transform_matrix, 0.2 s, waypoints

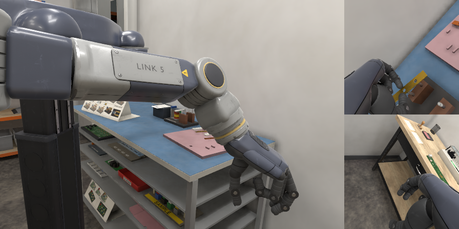R 492 -239 175, 1 0 -100, 100 0 1, 49, tips 15 14 125, 24 79 126, 6 78 125, -10 40 66, -21 40 60. L 231 798 117, 1 -4 -100, -83 -56 2, 4, tips 17 -33 106, 18 -59 109, 6 -45 63, -11 -43 56, -22 -42 51. Base. Camera 411 -642 428, -19 95 -25, 98 20 4
right matrix: 0.000 1.000 0.005 0.492 1.000 0.000 -0.005 -0.239 -0.005 0.005 -1.000 0.175; gripper: 0.049; thumb: 0.015 0.014 0.125; index: 0.024 0.079 0.126; middle: 0.006 0.078 0.125; ring: -0.010 0.040 0.066; little: -0.021 0.040 0.060
left matrix: 0.556 -0.831 0.006 0.231 -0.830 -0.556 -0.036 0.798 0.033 0.015 -0.999 0.117; gripper: 0.004; thumb: 0.017 -0.033 0.106; index: 0.018 -0.059 0.109; middle: 0.006 -0.045 0.063; ring: -0.011 -0.043 0.056; little: -0.022 -0.042 0.051
base: 0.000 0.000 0.000

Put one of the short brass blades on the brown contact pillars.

right matrix: 0.000 1.000 0.006 0.493 1.000 0.000 -0.005 -0.239 -0.005 0.006 -1.000 0.175; thumb: 0.015 0.014 0.124; little: -0.022 0.040 0.059
left matrix: 0.612 -0.790 0.038 0.231 -0.791 -0.612 0.014 0.798 0.012 -0.039 -0.999 0.115; gripper: 0.000; thumb: 0.018 -0.042 0.102; index: 0.020 -0.048 0.103
